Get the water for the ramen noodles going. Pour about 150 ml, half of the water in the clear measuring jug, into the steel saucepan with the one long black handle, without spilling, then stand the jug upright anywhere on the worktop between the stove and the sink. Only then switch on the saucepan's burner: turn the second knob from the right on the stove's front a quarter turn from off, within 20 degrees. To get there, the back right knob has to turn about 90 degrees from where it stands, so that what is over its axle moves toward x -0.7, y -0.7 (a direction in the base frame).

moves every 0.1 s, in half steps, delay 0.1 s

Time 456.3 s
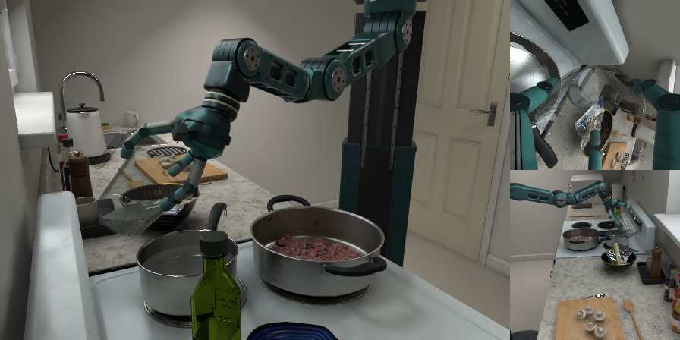C515 R456545413427567512460443572110t500436653i554531653m446531653e534506468

Rt500529499i466469492m533469493
Ri466469492m533469493
Ri466469492m533469493
Rt500530499i466469492m533469493
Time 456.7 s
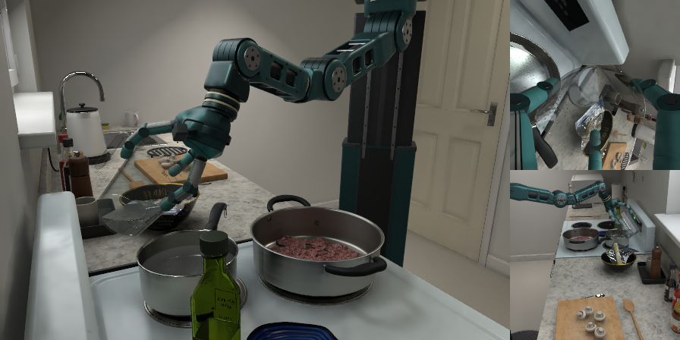C515 R456545413427567512460443572110t500436653i554531653m446531653e534506468

Ri466469492m533469493
Rt500529499i466469492m533469493
Ri466469492m533469493
Ri466469492m533469493
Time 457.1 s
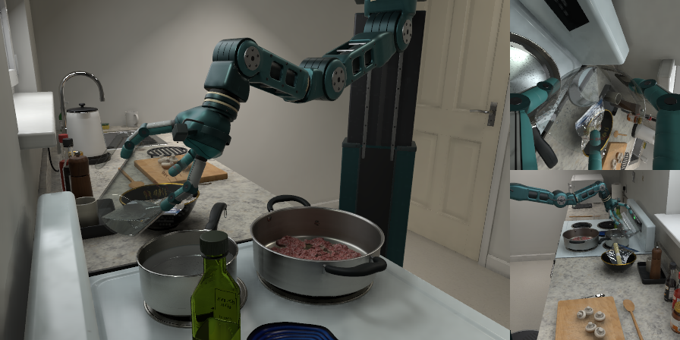C515 R456545413427567512460443572110t500436653i554531653m446531653e534506468

Rt500530499i466469492m533469493
Ri466469492m533469493
Rt500529499i466469492m533469493
Ri466469492m533469493
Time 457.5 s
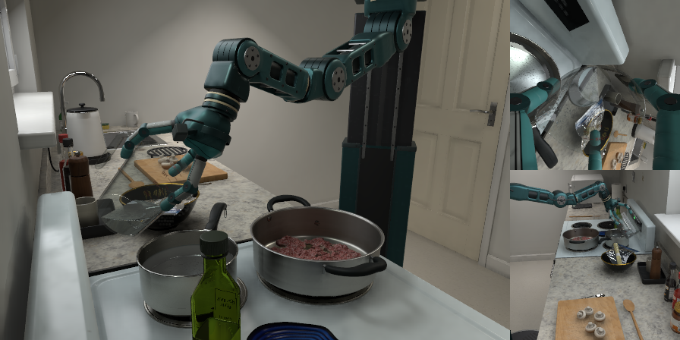C515 R456545413427567512460443572110t500436653i554531653m446531653e534506468

Ri466469492m533469493
Rt500530499i466469492m533469493
Ri466469492m533469493
Rt500529499i466469492m533469493
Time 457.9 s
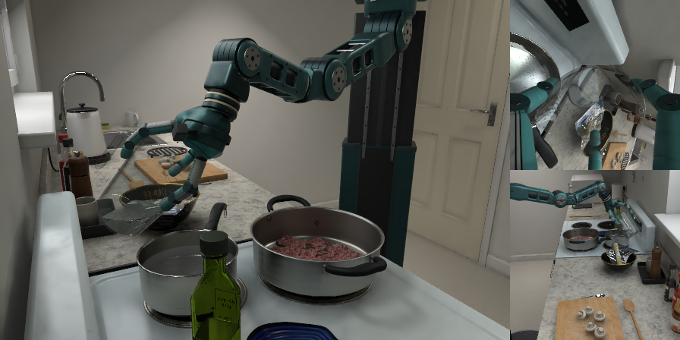C515 R456545413427567512460443572110t500436653i554531653m446531653e534506468

Ri466469492m533469493
Ri466469492m533469493
Rt500530499i466469492m533469493
Ri466469492m533469493
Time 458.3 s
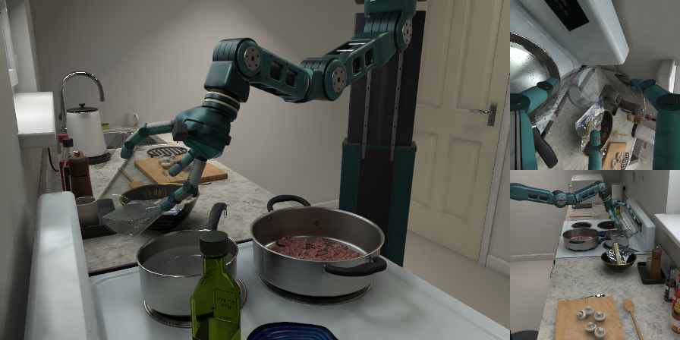C515 R456545413427567512460443572110t500436653i554531653m446531653e534506468

Rt500529499i466469492m533469493
Ri466469492m533469493
Ri466469492m533469493
Rt500530499i466469492m533469493
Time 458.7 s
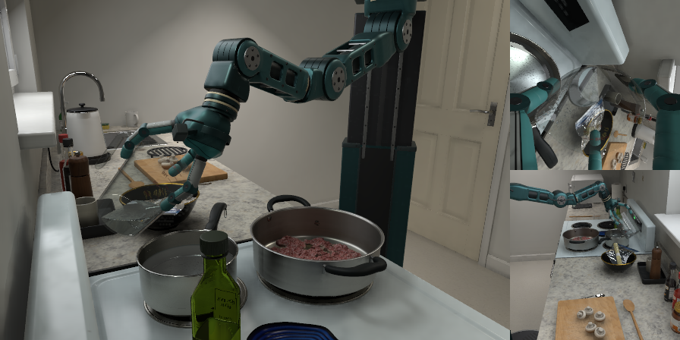C515 R456545413427567512460443572110t500436653i554531653m446531653e534506468

Ri466469492m533469493
Rt500529499i466469492m533469493
Ri466469492m533469493
Ri466469492m533469493
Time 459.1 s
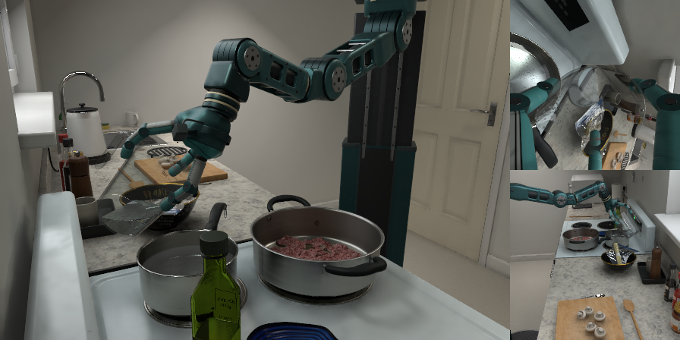C515 R456545413427567512460443572110t500436653i554531653m446531653e534506468

Rt500530499i466469492m533469493
Ri466469492m533469493
Rt500529499i466469492m533469493
Ri466469492m533469493
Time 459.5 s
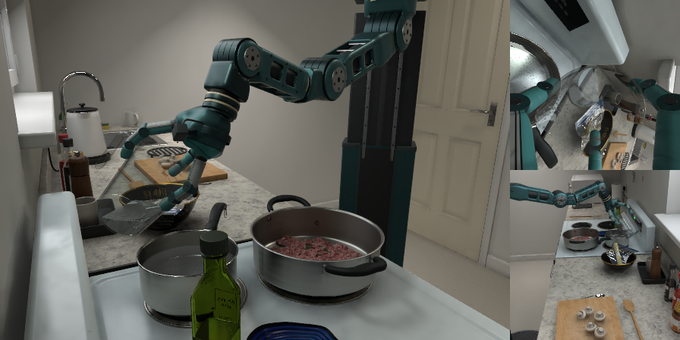C515 R456545413427567512460443572110t500436653i554531653m446531653e534506468

Ri466469492m533469493
Rt500530499i466469492m533469493
Ri466469492m533469493
Rt500529499i466469492m533469493
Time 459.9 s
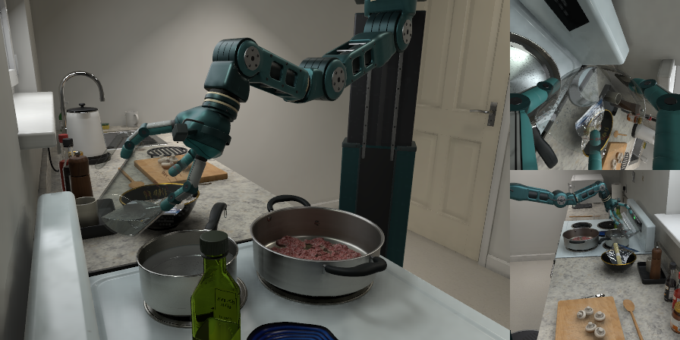C515 R456545413427567512460443572110t500436653i554531653m446531653e534506468

Ri466469492m533469493
Ri466469492m533469493
Rt500530499i466469492m533469493
Ri466469492m533469493
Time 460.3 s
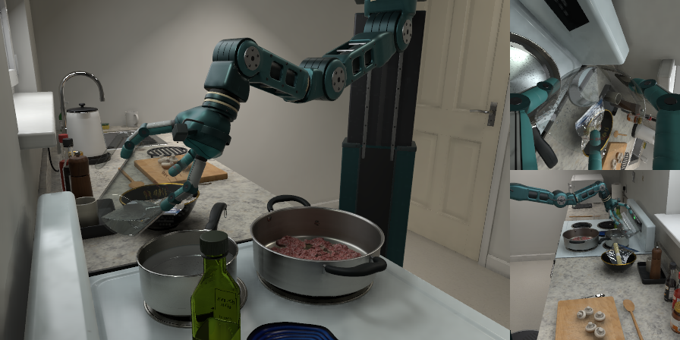C515 R456545413427567512460443572110t500436653i554531653m446531653e534506468

Rt500529499i466469492m533469493
Ri466469492m533469493
Ri466469492m533469493
Rt500530499i466468492m533469493
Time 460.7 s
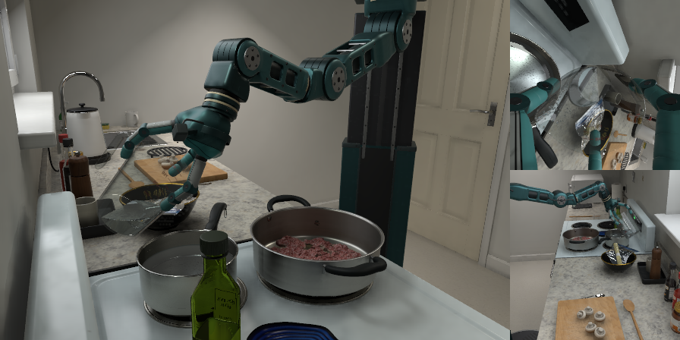C515 R456545413427567512460443572110t500436653i554531653m446531653e534506468

Ri466468492m533469493
Rt500529499i466468492m533469493
Ri466468492m533469493
R502496501i466468492m533469493
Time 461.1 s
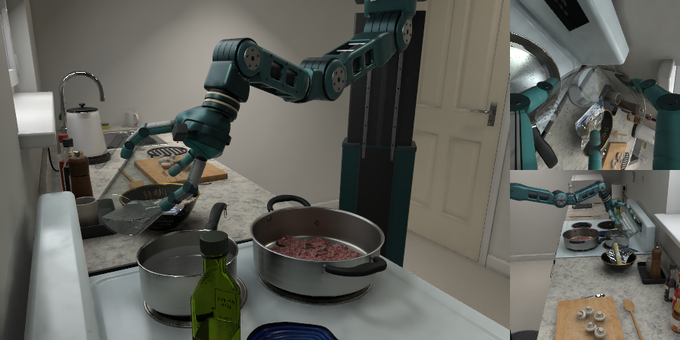C515 R456545413427567512460443572110t500436653i554531653m446531653e534506468

R502486501t500530499i466468492m533469493e500492500
R502470501i466468492m533469493e500474500
R502452501t500529499i466468492m533469493e500458500
R502444501i466468492m533469493e501450498
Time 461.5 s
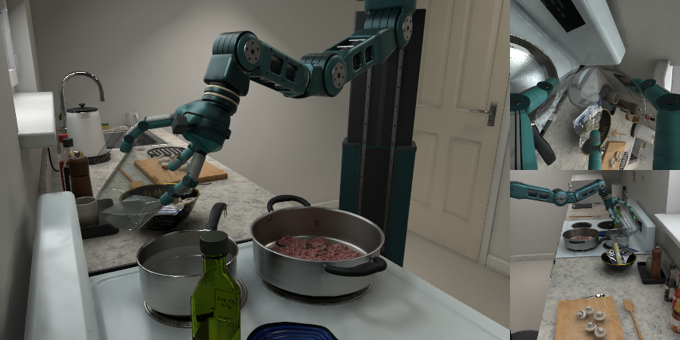C515 R456541413427567512460443572110t500436653i554531653m446531653e534504468

R502440501i466468492m533469493e501450498
R502446501t500530499i467468492m533469493e501452498
R500452500i467468492m533469493e500456500
R500464500t500529499i466468492m533469493e502460501
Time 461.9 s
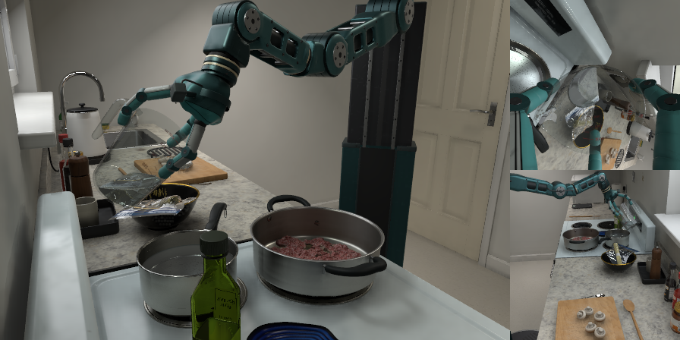C515 R456529413427567512460443572110t500436653i554531653m446531653e534493468

R500476500i466468492m533469493e502470501
Ri467468492m533469493
Rt500530499i467468492m533469493
Ri467468492m533469493
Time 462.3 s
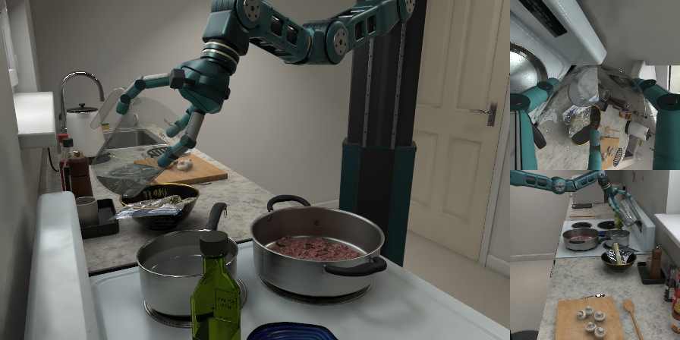C515 R456526413427567512460443572110t500436653i554531653m446531653e534487468

Rt500529499i467468492m533469493
Ri467468492m533469493
Ri467468492m533469493
R504498502499502502500t500530499i467468492m533469493
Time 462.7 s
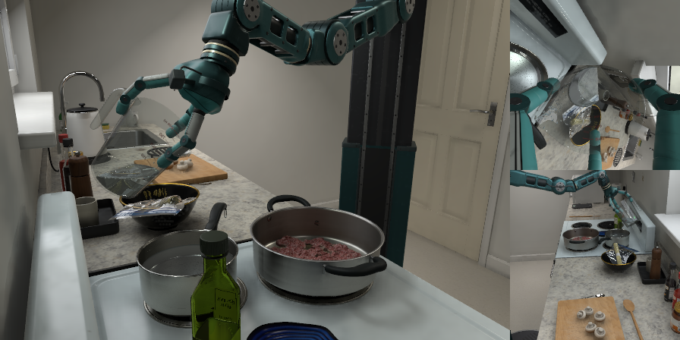C515 R455526413427567512460443572110t500436653i554531653m446531653e534487468

R505498503i467468492m533469493
R506498506500502500500t500529499i467468492m533469493
R506496506501502498500i467468492m533469493
R507496508499504497500i467468492m533469493
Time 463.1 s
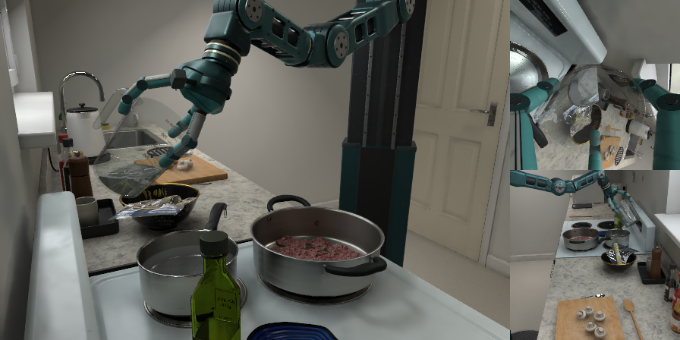C515 R456526414427567512460444572110t500436653i554531653m446531653e534488468

R509496509498506499500t500530499i467468492m533469493
R511498513499506497500i467468492m533469493
R514498512499506497500t500529499i467468492m533469493
R515500515499508497500i467468492m533469493
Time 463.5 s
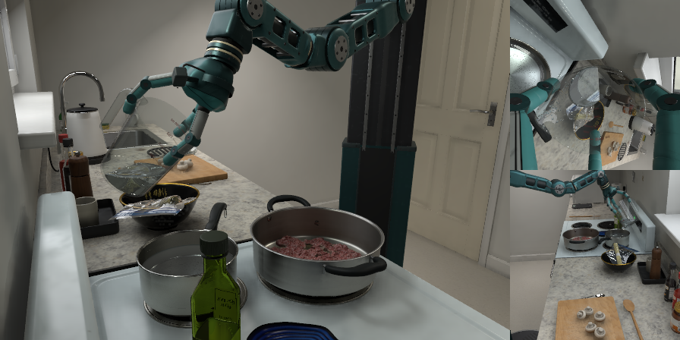C515 R458526416429569515462445574110t500436653i554531653m446531653e535490469

R516500517499508497500i467468492m533469493
R517498518497510496500t500530499i467468492m533469493
R517498518497510496500i467468492m533469493
R519496519498510495500t500529499i467468492m533469493
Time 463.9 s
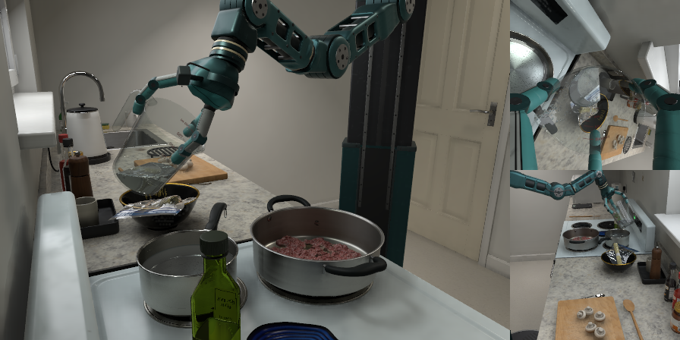C515 R461526419433572518465448578110t500436653i554531653m446531653e536494470

R520498522497512494500i467468492m533469493
R522498523497512494500i467468492m533469493
R521498525497514494500t500530499i467468492m533469493
R523498526497514494500i467468492m533469493
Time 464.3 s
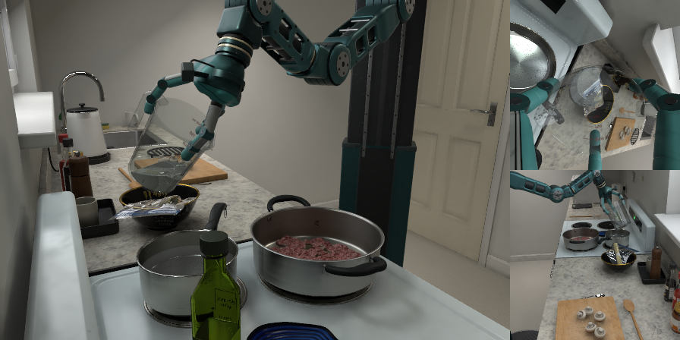C515 R465526424438575521469451581110t500436653i554531653m446531653e537498472

R524498527496514495500t500529499i467468492m533469493
R525498529496514495500i467468492m533469493
R525498529495516493500i467468492m533469493
R524498531495516493500t500530499i467468492m533469493
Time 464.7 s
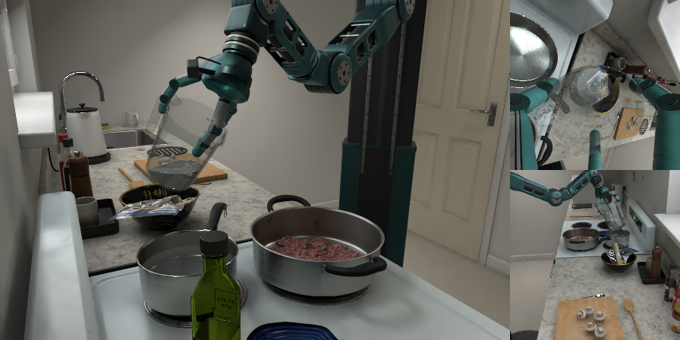C515 R470526430444579524475456586110t500436653i554531653m446531653e538502474

R524498531494516494500i467468492m533469493
R524500531493518496500t500529499i467468492m533469493
R526498532491518495500i467468492m533469493
R527498535491518495500i467468492m532469493
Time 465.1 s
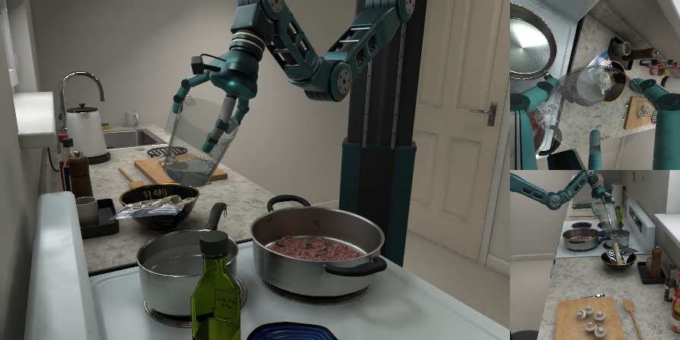C515 R475527436450583526484461591110t500436653i554531653m446531653e539507477

R524498536491518495500t500530499i467468492m532469493
R524500536491518495500i467468492m532469493
R523498537491518495500i467468492m533469493
R523498537490520497500t500529499i467468492m533469493
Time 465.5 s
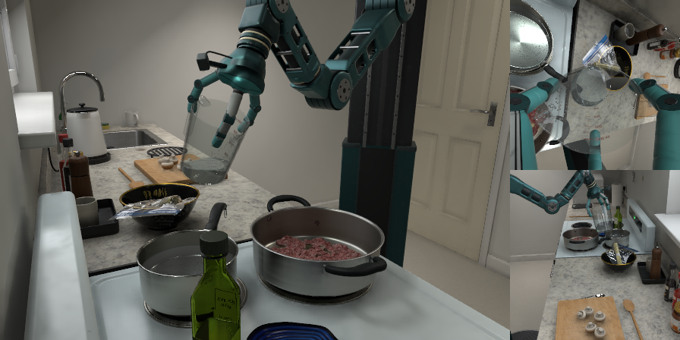C515 R480527443457586526494469595110t500436653i554531653m445531653e540512481

R520498538490520497500i467468492m533469493
R519496537490520497500i467468492m532469493
R518496539488518496500t500530499i467468492m532469493
R520498540488518498500i467468492m532469493
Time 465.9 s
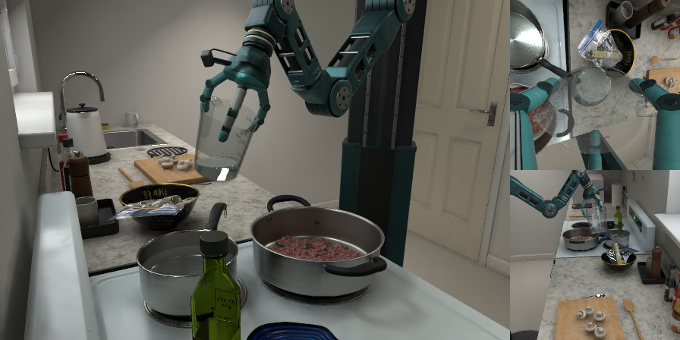C515 R484526451463589525507476597110t500436653i554531653m445531653e541517485

R517500541488520498500i467468492m532469493
R517500541488520498500t500529499i467468492m532469493
R514500542488520498500i467468492m532469493
R514502542489518499500t500530499i467468492m532469493
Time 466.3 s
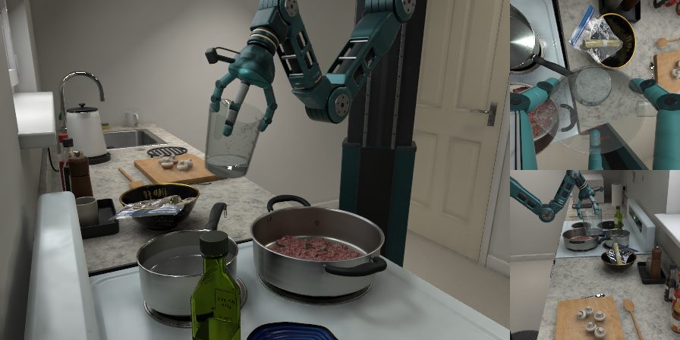C515 R488527459468592520520486597110t500436653i554531653m445531653e542521491

R511502540489518499500i467468492m532469493
R510504541488520498500i467468492m532469493
R510506541488520498500t500529499i467468492m532469493
R508508540489518499500i467468492m532469493
